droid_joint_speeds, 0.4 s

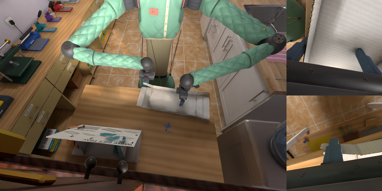R joints 74 39 -101 129 -114 82 -80, 509 -64 26, 0 0 -100, 13 99 0, 0. L joints 76 51 -100 118 74 -77 -19, 619 195 16, -5 0 -100, 100 1 -5, 109. Torso joints 720. Base. Camera 1145 20 868, -52 -10 -85, -11 99 -5

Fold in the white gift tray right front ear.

[0.04, 0.00, 0.05, -0.21, 0.10, -0.04, -0.22, 1.00, 0.00, 0.00, 0.00, 0.00, 0.00, 0.00, 0.00, 0.00, 0.000, 0.000, 0.000, 0.000]
